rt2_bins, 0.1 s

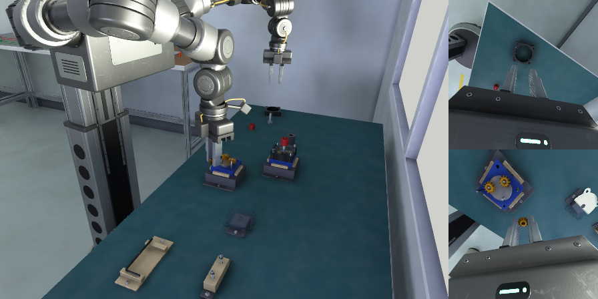R 475 -118 98, 0 0 -100, 90 -43 0, 19. L 391 503 148, 0 0 -100, 91 42 0, 26. Base. Camera 864 -739 515, -44 77 -47, 86 50 1

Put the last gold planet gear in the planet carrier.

0 127 138 127 128 128 131 255 128 128 128 128 128 128 195 128 128 128
